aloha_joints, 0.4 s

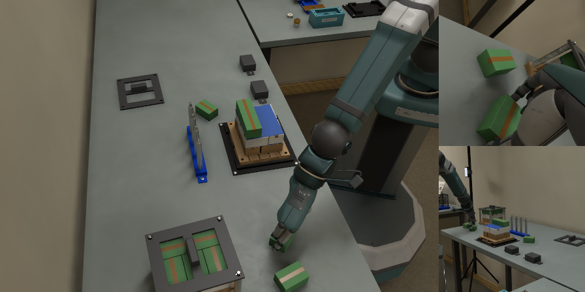R joints 30 35 101 7 -14, 594 -304 29, -5 -14 -99, 94 -33 0, 45, tips 15 6 124, 15 88 126, 7 44 75. Torso joints 524. Base. Camera 1054 -329 769, -67 -18 -72, -25 97 -1
[0.528, 0.607, 1.759, 0.115, -0.237, 0.47, 0.015, 0.006, 0.124, 0.015, 0.088, 0.126, 0.007, 0.044, 0.075, 0.524, 0.000, 0.000, 0.000]

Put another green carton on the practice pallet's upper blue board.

[0.528, 0.617, 1.759, 0.105, -0.237, 0.38, 0.015, 0.012, 0.124, 0.015, 0.083, 0.126, 0.007, 0.044, 0.074, 0.524, 0.000, 0.000, 0.000]
